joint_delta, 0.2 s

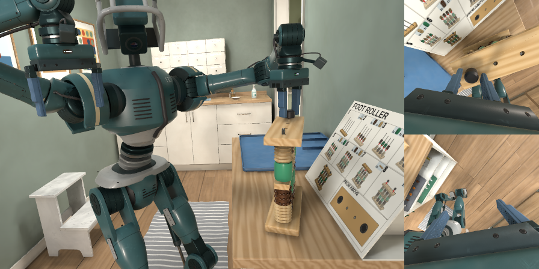R joints 17 119 20 123 -45 102 -141, 259 -326 345, 0 0 -100, 0 -100 0, 110. L joints 98 33 -75 84 -85 110 37, 505 173 262, 0 -1 -100, -27 -96 1, 41. Torso joints 406. Base. Camera 841 -560 408, -66 71 -25, 74 67 -7

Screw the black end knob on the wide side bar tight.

L500500500500500500500496
